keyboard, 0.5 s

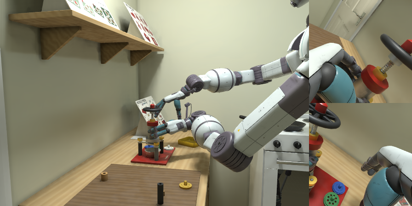R 78 261 1480, -17 98 3, -97 -18 15, 119, tips 21 -14 152, 30 130 154, 6 130 154. L -5 307 1315, -86 34 38, 40 0 92, 42, tips 20 -25 153, 30 -87 155, 5 -87 154. Base. Camera 457, 0 12 99, 100 1 0

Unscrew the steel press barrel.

L> a1 f1 z4 thumb -6 29 6 index 1 -19 4 middle -1 -10 2
